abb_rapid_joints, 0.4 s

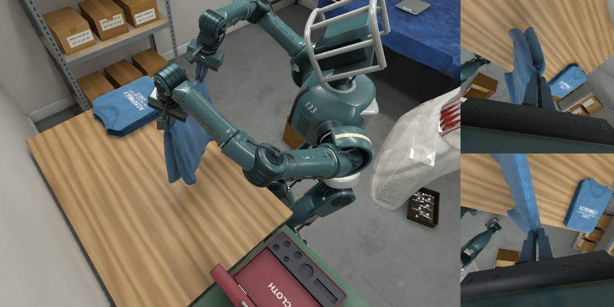R joints 128 19 -95 80 -71 101 -10, 482 -75 1235, 25 -9 -97, 91 -33 26, 7. L joints 118 26 -89 63 -68 95 -70, 561 129 1233, 18 -26 -95, 91 -33 26, 4. Torso joints 397. Base. Camera 389 737 1871, -1 -60 -80, -100 1 0
T_ROB_R: MoveAbsJ [128.1,18.5,-95.1,79.7,-70.7,100.9,-9.6], vmax, fine, tool0;
T_ROB_R: g_MoveTo 6.6;
T_ROB_L: MoveAbsJ [118.1,25.9,-88.9,62.7,-68.2,95.2,-69.8], vmax, fine, tool0;
T_ROB_L: g_MoveTo 4.4;
Set_torso [397.0];
Set_base [0.0,0.0,0.0];

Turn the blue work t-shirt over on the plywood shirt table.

T_ROB_R: MoveAbsJ [127.1,20.6,-95.3,79.6,-76.5,97.3,-19.7], vmax, fine, tool0;
T_ROB_R: g_MoveTo 6.9;
T_ROB_L: MoveAbsJ [119.4,28.3,-89.6,70.0,-71.6,89.4,-59.2], vmax, fine, tool0;
T_ROB_L: g_MoveTo 0.0;
Set_base [0.1,0.0,0.0];
